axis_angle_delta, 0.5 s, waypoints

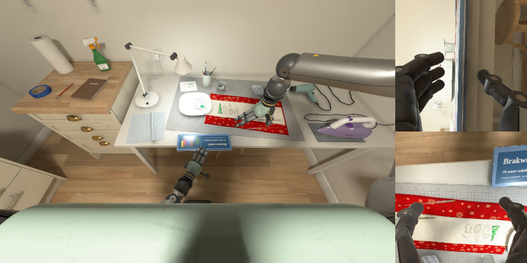R 541 -300 937, 1 0 -100, -1 100 0, 111, tips 0 -65 145, 23 102 129, 0 63 147, -23 99 132. L 455 -35 762, 87 -49 -8, -7 4 -100, 47, tips 0 33 145, 23 -32 147, 0 -32 147, -23 -32 146. Base. Head 0 56. Camera 124 -1 1482, 56 0 -83, 0 -100 0

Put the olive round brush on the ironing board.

right position: 0.0 0.0 0.0; gripper: 7.8; thumb: 0.0 1.4 -0.1; index: 0.0 0.0 0.0; middle: 0.0 -2.0 -0.3; ring: 0.0 0.3 -0.3
left position: 3.1 -1.8 -0.3; rotation: 0.11 0.18 0.98 0.5; gripper: 4.5; thumb: 0.0 -0.1 0.0; index: 0.0 0.1 0.0; middle: 0.0 0.1 0.0; ring: 0.0 0.2 0.0
base: 0.0 0.0 0.0
